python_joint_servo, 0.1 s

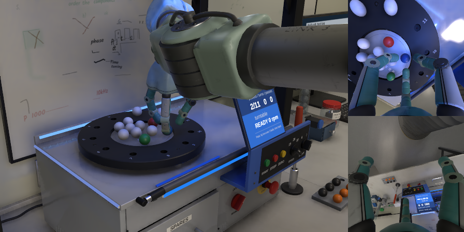R joints 106 9 -77 104 -114 125 145, 382 28 270, 0 0 -100, 0 100 0, 142, tips 0 -82 147, 71 41 147, -71 41 147. L joints 74 45 -59 44 -144 101 -101, 637 514 60, 19 2 -98, 42 -90 7, 36, tips 0 26 147, 22 -13 146, -22 -13 146. Torso joints 455. Camera -155 483 376, 93 2 -36, 3 -100 1
right.servo_j([1.855, 0.165, -1.350, 1.823, -1.992, 2.178, 2.528])
right.gripper.move(0.142)
right.move_thumb(0.000, -0.082, 0.147)
right.move_index(0.071, 0.041, 0.147)
right.move_middle(-0.071, 0.041, 0.147)
left.servo_j([1.299, 0.779, -1.027, 0.762, -2.508, 1.766, -1.764])
left.gripper.move(0.036)
left.move_thumb(0.000, 0.026, 0.147)
left.move_index(0.022, -0.013, 0.146)
left.move_middle(-0.022, -0.013, 0.146)
torso.move(0.455)

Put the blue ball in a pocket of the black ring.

left.servo_j([1.287, 0.766, -1.021, 0.735, -2.502, 1.739, -1.766])
left.move_index(0.023, -0.014, 0.146)
left.move_middle(-0.023, -0.013, 0.146)
